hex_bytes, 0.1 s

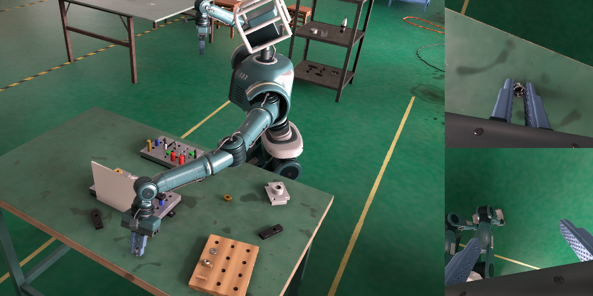R -67 737 1979, 0 100 0, -9 0 100, 110. L -212 984 863, -12 95 -30, -93 0 37, 15. Base. Camera 1003, 3 56 83, 100 -5 0

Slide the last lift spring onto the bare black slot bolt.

80080080080080080000082380C7677F780081BFFF800800800
